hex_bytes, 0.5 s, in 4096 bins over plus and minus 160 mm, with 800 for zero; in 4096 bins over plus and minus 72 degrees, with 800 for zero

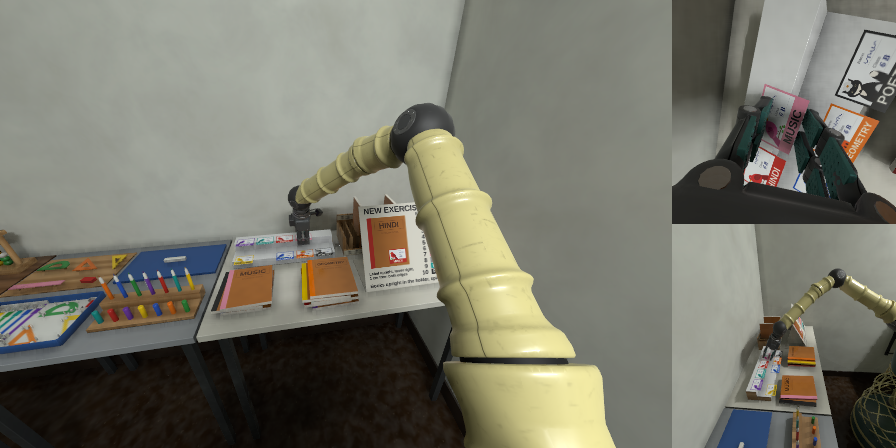R -140 525 869, -7 92 38, 16 39 -91, 39. Base. Head -29 28. Camera 607, 0 47 88, 100 0 0

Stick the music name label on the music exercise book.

7FE7887AA714801803A61800800800800800
